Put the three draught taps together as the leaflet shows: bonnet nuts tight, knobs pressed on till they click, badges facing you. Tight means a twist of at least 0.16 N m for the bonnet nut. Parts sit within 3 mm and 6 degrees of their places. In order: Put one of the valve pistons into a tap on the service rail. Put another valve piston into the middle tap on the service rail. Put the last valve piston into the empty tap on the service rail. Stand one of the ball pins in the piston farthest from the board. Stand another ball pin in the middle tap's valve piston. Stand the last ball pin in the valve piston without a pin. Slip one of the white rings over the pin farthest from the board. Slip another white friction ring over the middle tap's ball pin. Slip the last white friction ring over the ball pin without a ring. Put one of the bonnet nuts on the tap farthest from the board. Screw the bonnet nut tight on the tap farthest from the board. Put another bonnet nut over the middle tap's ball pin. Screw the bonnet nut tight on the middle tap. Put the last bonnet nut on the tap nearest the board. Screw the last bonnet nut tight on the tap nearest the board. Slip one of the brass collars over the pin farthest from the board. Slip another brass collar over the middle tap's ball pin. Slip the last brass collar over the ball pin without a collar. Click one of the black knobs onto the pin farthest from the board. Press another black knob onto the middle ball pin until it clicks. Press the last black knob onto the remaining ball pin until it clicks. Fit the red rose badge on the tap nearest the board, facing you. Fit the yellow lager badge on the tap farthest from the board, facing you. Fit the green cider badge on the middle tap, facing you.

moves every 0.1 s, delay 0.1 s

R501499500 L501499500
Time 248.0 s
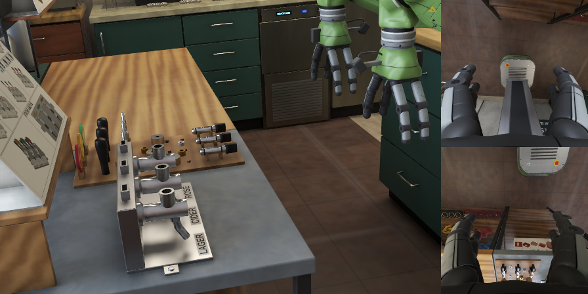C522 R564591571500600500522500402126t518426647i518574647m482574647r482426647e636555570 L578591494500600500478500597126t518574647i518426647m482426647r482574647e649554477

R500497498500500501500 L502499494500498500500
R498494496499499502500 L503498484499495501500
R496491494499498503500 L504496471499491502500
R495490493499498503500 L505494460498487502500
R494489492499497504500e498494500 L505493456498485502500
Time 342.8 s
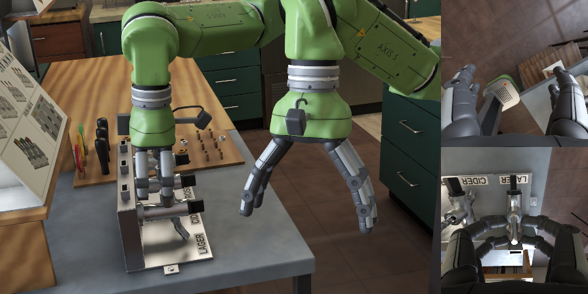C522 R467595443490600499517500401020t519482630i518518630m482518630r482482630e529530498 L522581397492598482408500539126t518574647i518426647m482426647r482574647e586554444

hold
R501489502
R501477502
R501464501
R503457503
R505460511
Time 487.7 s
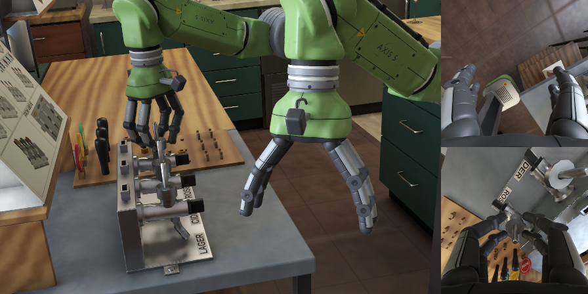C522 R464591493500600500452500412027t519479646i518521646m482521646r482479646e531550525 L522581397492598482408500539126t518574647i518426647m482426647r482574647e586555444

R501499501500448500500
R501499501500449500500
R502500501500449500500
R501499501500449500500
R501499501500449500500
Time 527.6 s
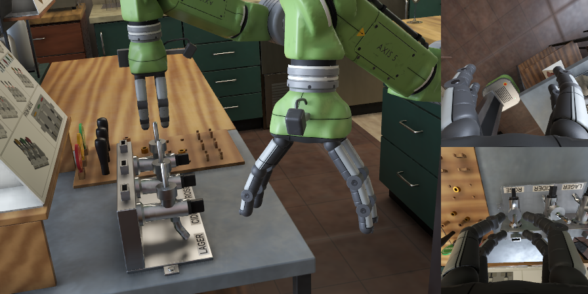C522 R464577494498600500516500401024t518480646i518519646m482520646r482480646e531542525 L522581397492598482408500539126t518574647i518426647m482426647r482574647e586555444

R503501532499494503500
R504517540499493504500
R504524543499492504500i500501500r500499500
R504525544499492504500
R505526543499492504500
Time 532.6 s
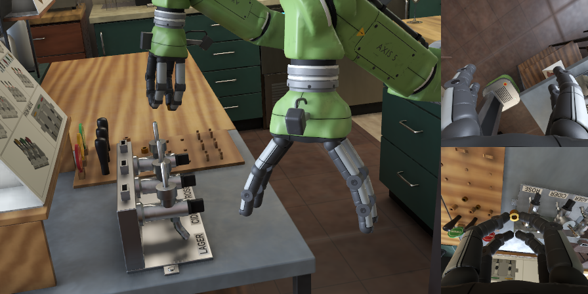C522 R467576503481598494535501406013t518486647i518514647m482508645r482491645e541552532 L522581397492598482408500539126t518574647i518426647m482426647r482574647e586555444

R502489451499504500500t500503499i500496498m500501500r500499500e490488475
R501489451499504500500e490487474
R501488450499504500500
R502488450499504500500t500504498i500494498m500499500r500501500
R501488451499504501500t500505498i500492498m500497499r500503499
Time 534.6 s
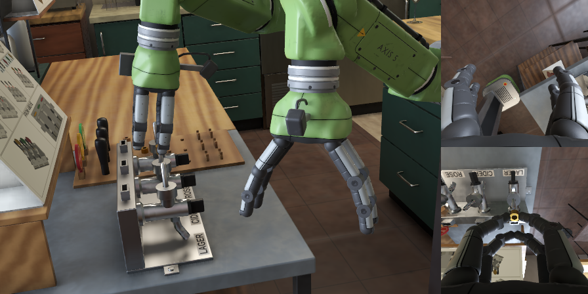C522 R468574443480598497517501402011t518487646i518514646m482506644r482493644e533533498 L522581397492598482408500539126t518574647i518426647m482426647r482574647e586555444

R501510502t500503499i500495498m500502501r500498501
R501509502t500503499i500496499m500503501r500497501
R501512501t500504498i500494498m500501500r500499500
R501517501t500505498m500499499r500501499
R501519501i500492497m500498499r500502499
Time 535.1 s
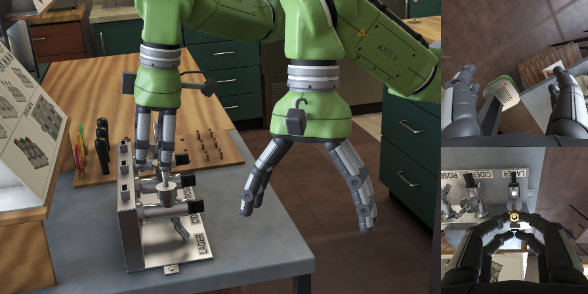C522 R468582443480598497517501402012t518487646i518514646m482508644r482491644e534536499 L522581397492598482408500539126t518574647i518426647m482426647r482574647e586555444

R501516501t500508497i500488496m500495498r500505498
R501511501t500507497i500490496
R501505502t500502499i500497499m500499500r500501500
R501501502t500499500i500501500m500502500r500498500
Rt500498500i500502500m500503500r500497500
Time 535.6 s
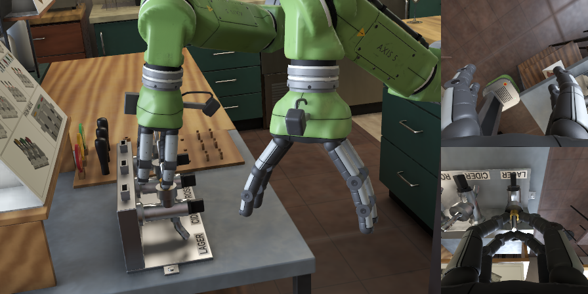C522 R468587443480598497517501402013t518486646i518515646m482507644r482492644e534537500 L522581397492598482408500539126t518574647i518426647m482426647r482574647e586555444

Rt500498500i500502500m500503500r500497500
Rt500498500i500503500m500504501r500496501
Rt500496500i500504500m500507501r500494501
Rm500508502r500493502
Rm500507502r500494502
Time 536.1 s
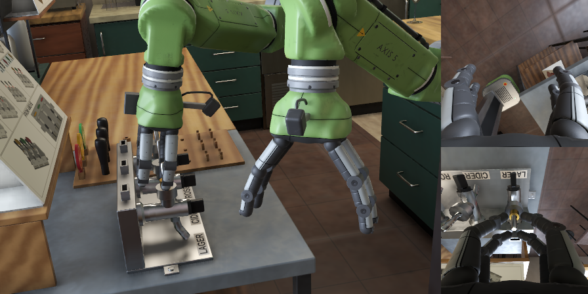C522 R468587443480598497517500402022t518481647i518519646m482514645r482485645e534537500 L522581397492598482408500539126t518574647i518426647m482426647r482574647e586555444

Rm500505501r500495501
hold
hold
hold
R501489501
R501477502
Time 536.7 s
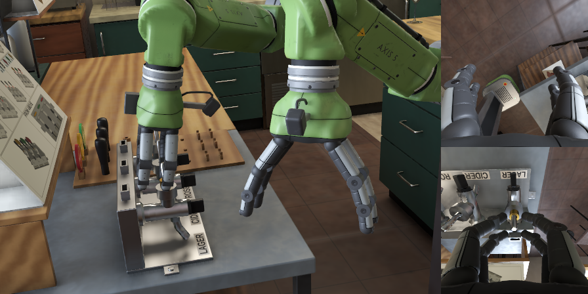C522 R468587443480598497517501402024t518480646i518520646m482519646r482480646e534537500 L522581397492598482408500539126t518574647i518426647m482426647r482574647e586555444

R500464505
R500456509500498500500
R499461519501488499500
R497474531503476497500
R494489541505466496500
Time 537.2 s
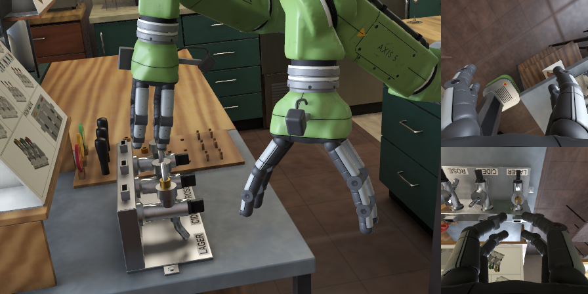C522 R467568448481598495530501405024t518480646i518520646m482519646r482480646e531534503 L522581397492598482408500539126t518574647i518426647m482426647r482574647e586555444

R493500548505460496500
R493506552505458496500
R493508553506457496500
R493509553506457496500
R493509553505457496500
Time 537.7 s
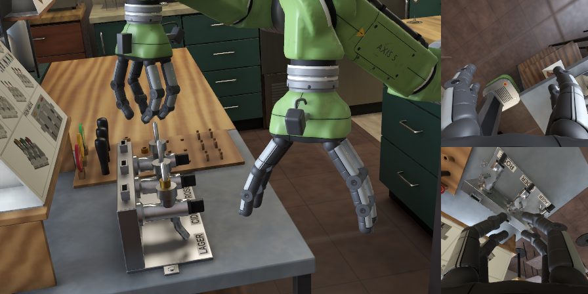C522 R463569474492600494588504452024t518480646i518520646m482519646r482480646e529535517 L522581397492598482408500539126t518574647i518426647m482426647r482574647e586555444

R493508552505458497500
R493508552505458497500
R493509553502457496500
R494509553499457496500
R494509553497458496500
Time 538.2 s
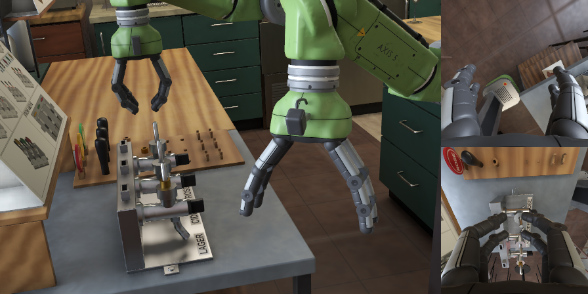C522 R458575503502600498595498531024t518480646i518520646m482519646r482480646e527532531 L522581397492598482408500539126t518574647i518426647m482426647r482574647e586555444

R493508552497458496500
R493508552497458496500
R493509551497458496500
R493510548497457496500
R494513545497458496500
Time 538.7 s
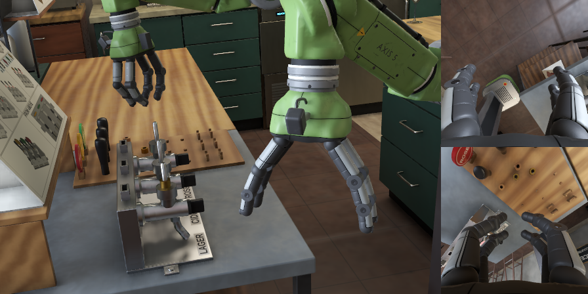C522 R454580531514599497543497590024t518480646i518520646m482519646r482480646e521524543 L522581397492598482408500539126t518574647i518426647m482426647r482574647e586555444

R496518539497461496500e486495514
R497524532497466497500e488506511 Le498500499
R498531524498479499500
R498537517
R500539510
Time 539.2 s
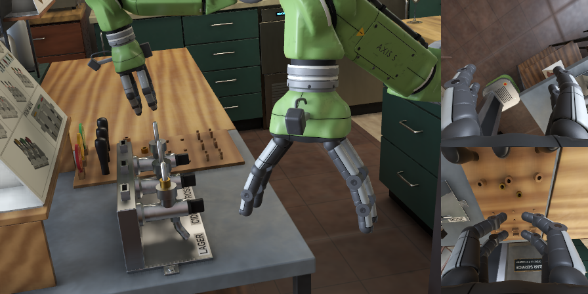C522 R451594549520598502487501599024t518480646i518520646m482519646r482480646e515527549 L522581397492598482408500539126t518574647i518426647m482426647r482574647e586555444

R501536504
R501527501
R501515500
R501507499
hold
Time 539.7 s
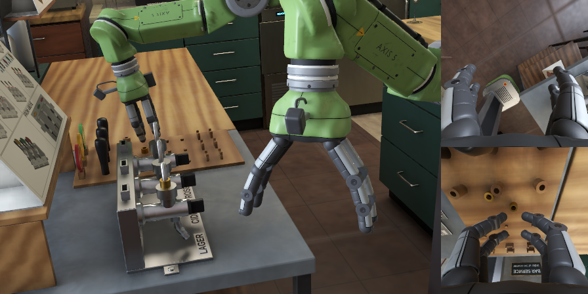C522 R451609551520598502487501599024t518480646i518520646m482519646r482480646e514532550 L522581397492598482408500539126t518574647i518426647m482426647r482574647e586555444

hold
hold
hold
hold
R502507500
R502514499501499500500
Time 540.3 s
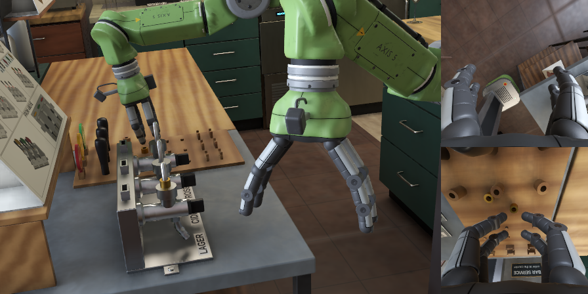C522 R450609551519598502487501599024t518480646i518520646m482519646r482480646e514533550 L522581397492598482408500539126t518574647i518426647m482426647r482574647e586555444

R502515499
R501512500
R501506500
hold
R502499500
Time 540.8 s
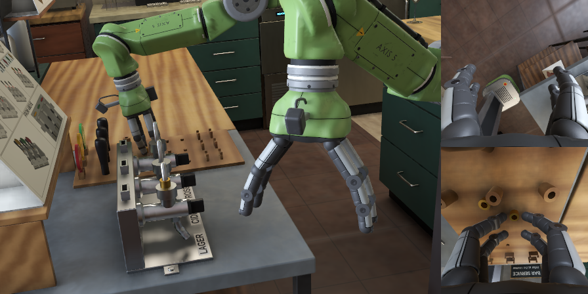C522 R451616551520598503486500599024t518480646i518520646m482519646r482480646e513534549 L522581397492598482408500539126t518574647i518426647m482426647r482574647e586555444

Rt500503500i500497500m500498500r500502500
Rt500505500i500495500m500496500r500504500
hold
Rt500504500i500495500m500496500r500504500
Rt500501500i500499500m500501500r500500501
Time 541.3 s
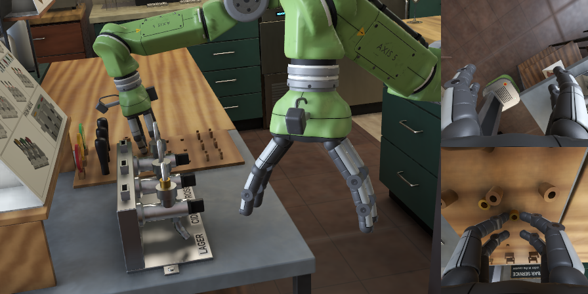C522 R451616551520598503486500599016t518485647i518516647m482516646r482484646e513534549 L522581397492598482408500539126t518574647i518426647m482426647r482574647e586555444

Rt500504498i500493497m500495498r500505498
Rt500509496i500487494m500489495r500511495
Rt500511495i500484493m500486494r500514494
Rm500490496
Rt500511496i500485494m500494498
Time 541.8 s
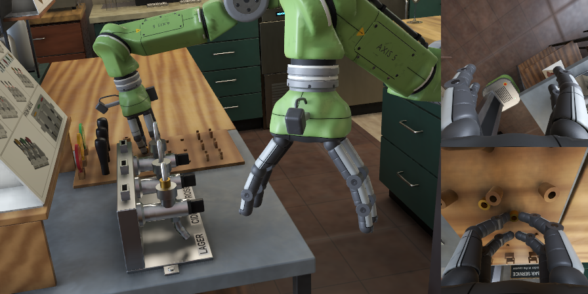C522 R451616551520598503486500599012t518486646i518514646m482506642r482494642e513534549 L522581397492598482408500539126t518574647i518426647m482426647r482574647e586555444

Rr500506498
hold
hold
R502489500
R502478499500501500500
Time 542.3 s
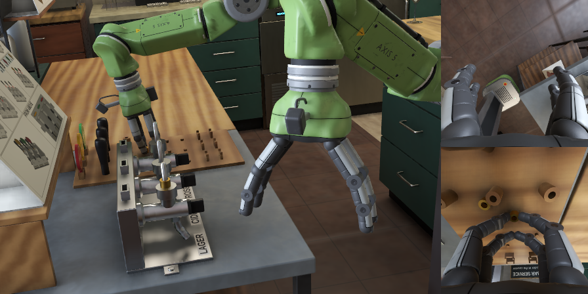C522 R451615551520598503486500599011t518487646i518514646m482506643r482494643e514534549 L522581397492598482408500539126t518574647i518426647m482426647r482574647e586555444

R502468492500506500500
R504463485501512501500
R505465476503524502500
R506471469503536503500
R507476464503542504500
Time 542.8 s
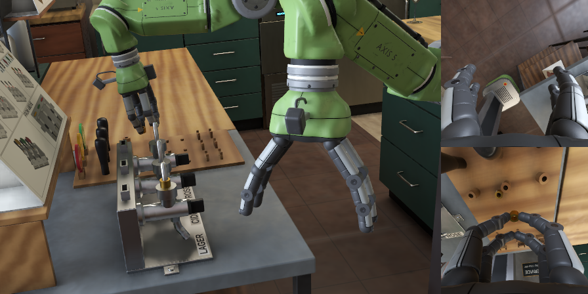C522 R452600545517598501507498600011t518487646i518514646m482506643r482494643e518532547 L522581397492598482408500539126t518574647i518426647m482426647r482574647e586555444

R507479461504543504500
R507480461504542504500
R507479461503542504500
R508479460503542504500
R508480461503541504500
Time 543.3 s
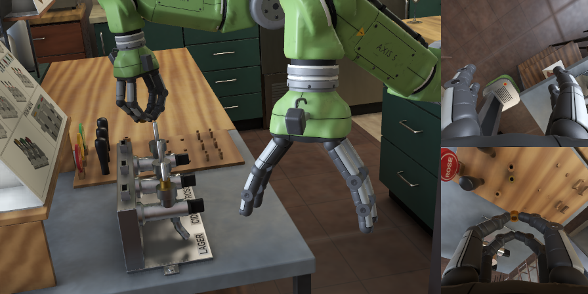C522 R455587521506600498582497557011t518487646i518514646m482506643r482494643e527538537 L522581397492598482408500539126t518574647i518426647m482426647r482574647e586555444

R507479461502542504500
R507479461500542504500
R507479462497542503500
R507480462495542503500
R507479462495542503500
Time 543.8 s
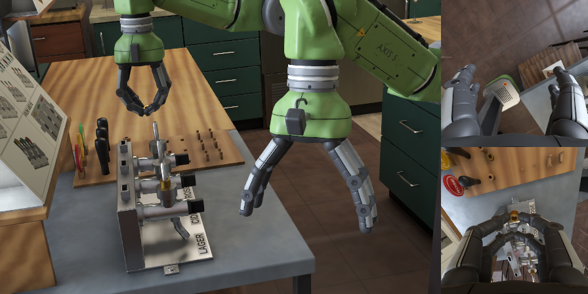C522 R459576500496600497598503481011t518487646i518514646m482506643r482494643e529540527 L522581397492598482408500539126t518574647i518426647m482426647r482574647e586555444

R507479462495542503500e502494482
R507479462495542504500
R508480462495542504500
R507484464495542503500
R506490468495539503500
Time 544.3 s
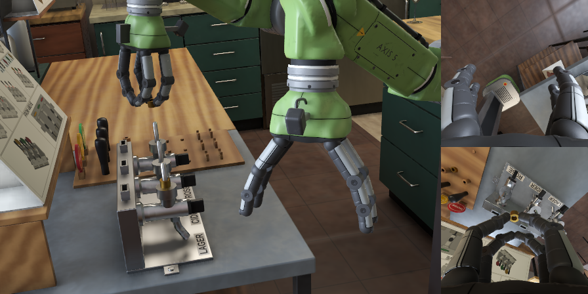C522 R463565478485599495554504416011t518487646i518514646m482506643r482494643e530538516 L522581397492598482408500539126t518574647i518426647m482426647r482574647e586555444

R505503475496529503500
R504515482497517502500
R503518491498508501500
R502514499
R501507502
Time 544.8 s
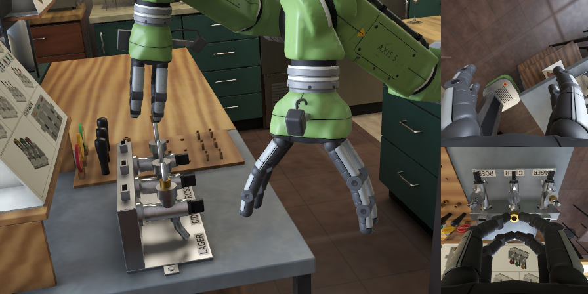C522 R464570467481598497518500402011t518487646i518514646m482506643r482494643e532542511 L522581397492598482408500539126t518574647i518426647m482426647r482574647e586555444

R501502502
hold
hold
R501506502
R502513503
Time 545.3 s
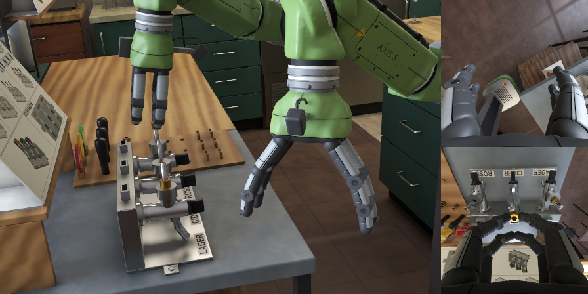C522 R464571467480598496518500402011t518487646i518514646m482506643r482494643e533542512 L522581397492598482408500539126t518574647i518426647m482426647r482574647e586555444

R502513503
R502510502
R501510502
R501512501
R501516501
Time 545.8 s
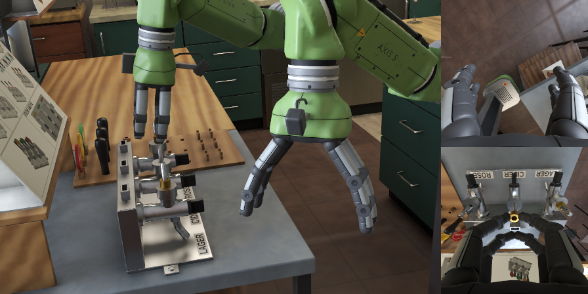C522 R464579468481598497518500402011t518487646i518514646m482506643r482494643e534546513 L522581397492598482408500539126t518574647i518426647m482426647r482574647e586555444

R501520501
R501517501
R501511501t500508496i500489496m500496498r500504498
R501505502t500503499i500496499m500498499r500501499
Rt500499500i500501500m500501500r500499500
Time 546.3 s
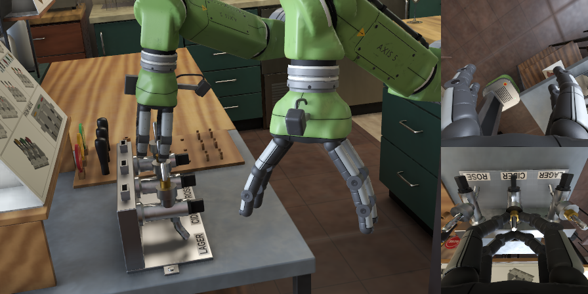C522 R464587468481598497518500402012t518487646i518514646m482506643r482493643e536549514 L522581397492598482408500539126t518574647i518426647m482426647r482574647e586555444

R501499501t500499500i500501500r500499500
Rt500498500i500501500m500502500r500498500
Rt500498500i500502500m500503500r500498500
Rt500496500i500503500m500504500r500497500
Rt500497500m500505501r500495501
Rt500498500m500507502r500493502
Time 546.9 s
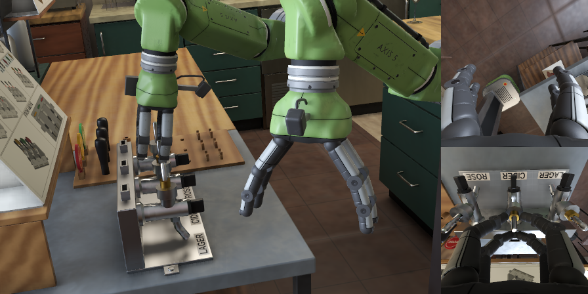C522 R464587468481598497518500402021t518481646i518518646m482511643r482489643e536549514 L522581397492598482408500539126t518574647i518426647m482426647r482574647e586555444

Rt500499500i500501500m500507503r500493503
Ri500501500m500506502r500494502
Rm500504501
Rm500502501r500497501
hold
hold
